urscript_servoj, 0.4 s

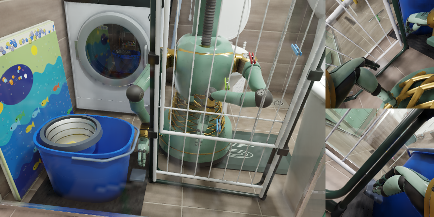R joints 69 25 8 105 -20 92 -6, 327 -236 118, 39 4 -92, 91 -14 38, 0, tips 13 33 105, 18 43 106, 4 42 106. L joints 77 13 67 133 45 86 -56, 222 0 229, -35 -6 -93, -94 8 35, 81, tips 13 10 103, 18 -89 104, 3 -89 105. Torso joints 92. Camera 1219 -108 895, -88 -5 -48, -9 99 5
servoj([1.1991, 0.4406, 0.1457, 1.8253, -0.3555, 1.6084, -0.1090]) # right
rq_move(255) # right
set_thumb([0.013, 0.033, 0.105]) # right
set_index([0.018, 0.043, 0.106]) # right
set_middle([0.004, 0.042, 0.106]) # right
servoj([1.3439, 0.2347, 1.1752, 2.3248, 0.7905, 1.4946, -0.9698]) # left
rq_move(0) # left
set_thumb([0.013, 0.010, 0.103]) # left
set_index([0.018, -0.089, 0.104]) # left
set_middle([0.003, -0.089, 0.105]) # left
set_torso([0.092])

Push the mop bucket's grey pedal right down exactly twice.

servoj([1.2295, 0.4255, 0.1392, 1.7589, -0.3657, 1.5353, -0.0935]) # right
set_thumb([0.017, 0.066, 0.086]) # right
set_index([0.015, 0.020, 0.093]) # right
set_middle([0.005, 0.031, 0.098]) # right
